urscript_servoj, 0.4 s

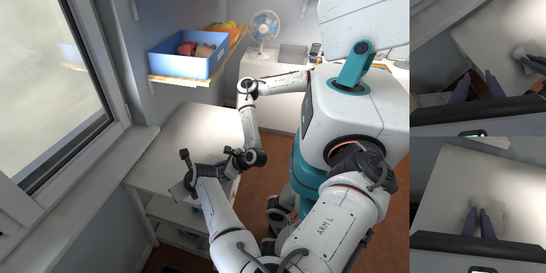R joints 78 -5 -117 102 -142 97 121, 434 17 824, 68 -18 -71, -11 -98 14, 14. L joints 108 64 -124 122 -112 43 36, 489 217 917, 45 -27 -85, -52 -85 -1, 44. Torso joints 376. Base. Camera 254 578 1545, 27 -70 -66, -94 -34 -2
servoj([1.3617, -0.0796, -2.0414, 1.7792, -2.4866, 1.6987, 2.1132]) # right
rq_move(227) # right
servoj([1.8873, 1.1112, -2.1683, 2.1274, -1.9549, 0.7493, 0.6230]) # left
rq_move(168) # left
set_torso([0.376])
set_base([0.000, 0.000, 0.0000])

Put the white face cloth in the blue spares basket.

servoj([1.5318, 0.0765, -1.9894, 2.0352, -2.4378, 1.6815, 2.1890]) # right
rq_move(239) # right
set_base([0.000, 0.000, 0.0005])
